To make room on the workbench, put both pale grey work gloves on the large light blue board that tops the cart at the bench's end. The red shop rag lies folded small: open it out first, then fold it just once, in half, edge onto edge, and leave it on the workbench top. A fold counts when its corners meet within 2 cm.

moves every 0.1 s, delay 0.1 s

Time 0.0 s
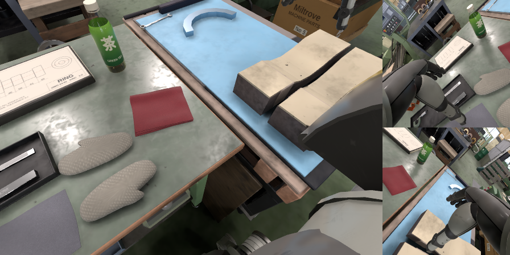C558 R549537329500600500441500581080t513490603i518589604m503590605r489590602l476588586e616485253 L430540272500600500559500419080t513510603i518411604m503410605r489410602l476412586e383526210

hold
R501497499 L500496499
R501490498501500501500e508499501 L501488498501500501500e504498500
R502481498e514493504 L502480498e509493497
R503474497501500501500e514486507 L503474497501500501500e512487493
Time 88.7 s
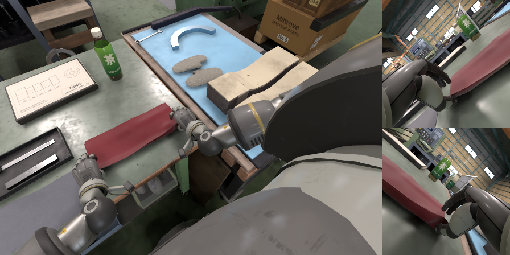C558 R485637342469585543451447569033t513516604i518563606m503561606r489560602l476562592e578573319 L425636300469585544548553431034t513485604i517438605m503437605r489440603l477435592e407592200

hold
Rr500502500 Lr500498500
Rt500498500
R502496498 L501499500
R506488494499500499500 L501496498
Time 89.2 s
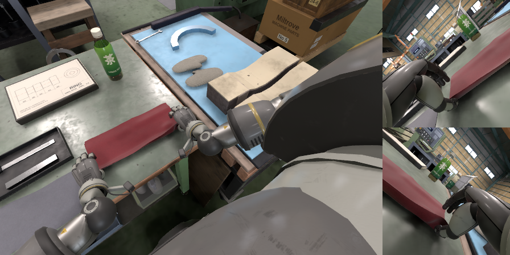C558 R485637342469585543451447569035t512515604i517564606m504564605r490564602l476566592e578573319 L425636300469585544548553431036t513485604i517436605m503436605r489436602l477434592e407593200

R511480494498498498500 L502493495500500499500
R515474501497493498500t500501500 L502491493499500499500
R516474510497489498500t500501500 L503488492
R514480520498485498500 L503487492498500499500
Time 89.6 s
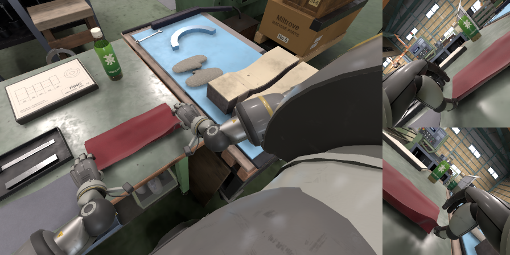C558 R490628341469587539445450567036t512514604i517564606m504564605r490564602l476566592e587561320 L426633298470585543549552430036t513485604i517436605m503436605r489436602l477434592e406591198

R511485525498483498500 L501485491497500498500
R510487527498482498500 L499483492497500498500
R507488527498482498500 L496482492496499498500e489489497
R504491527499482499500 L493480494495500497500
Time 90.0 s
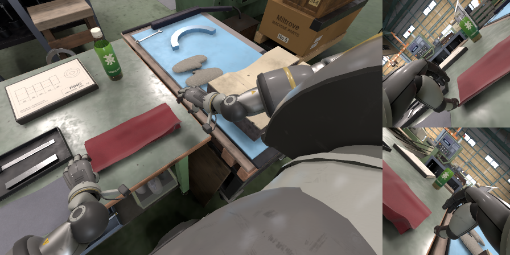C558 R495621352463589528428454552036t512515604i517564606m504564605r490564602l476566592e594549319 L426626294472588539550548428036t513485604i517436605m503436605r489436602l477434592e402588196

R500495524499484500500 L491482495495500496500
R498499517499488499500 L492486496496500497500
R495500513499490499500 L494488497497500498500
R495500512500491499500 L494489498497500498500
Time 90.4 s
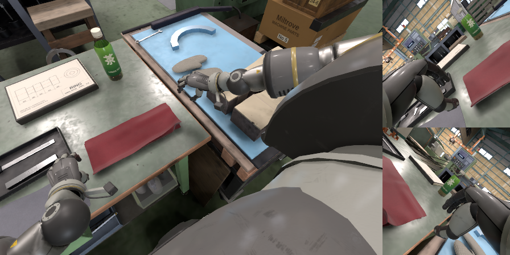C558 R494619361460590518418456536036t512515604i517564606m504564605r490564602l476566592e593552319 L423619292476591533552541425036t513485604i517436605m503436605r489436602l477434592e398583195

R496503515500490499500e495533490 L493488497496500498500
R493505522500487499500e486542491 L491484496495500497500
R491507525499484499500 L490482495495500496500
R487504526500482500500 L490483496495500496500
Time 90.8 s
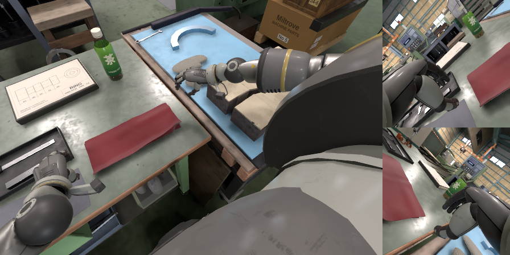C558 R492621369459591510412458521036t512515604i517564606m504564605r490564602l476566592e586567317 L420613290480594527554534423036t513485604i517436605m503436605r489436602l477434592e394578194

R487505525500483500500 L492485496496500497500
R488505524500484500500 L493487497497500498500
R489504520500486500500 L495491498497500498500
R492503514500489499500 L496493498497500498500
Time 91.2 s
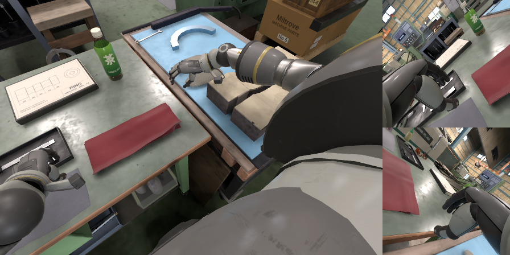C558 R486623379457590499410457498036t512515604i517564606m504564605r490564602l476566592e568574323 L417607288484596522555527421036t513485604i517436605m503436605r489436602l477434592e391574193

R495502509500494499500 L498495499
R498501504500498500500
L500500500
hold
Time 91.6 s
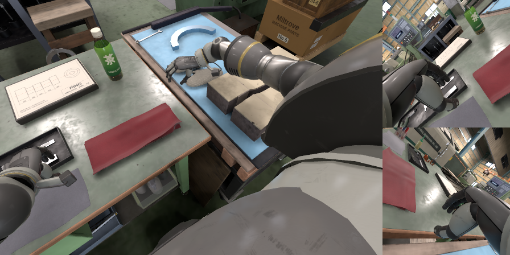C558 R484624382458591495410457490036t512515604i517564606m504564605r490564602l476566592e562574326 L416605288486597520556525421036t513485604i517436605m503436605r489436602l477434592e390573193

hold
hold
R500500500e502490505
Re504484509
Re504484509
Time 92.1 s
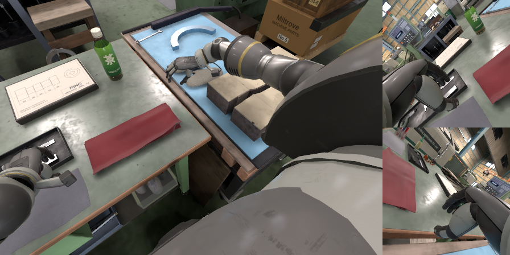C558 R484624382458591495410458491036t512515604i517564606m504564605r490564602l476566592e563570328 L416605288486597520556525421036t513485604i517436605m503436605r489436602l477434592e390573193

Re502485508
Re501485508
Re500486507
Re499486507
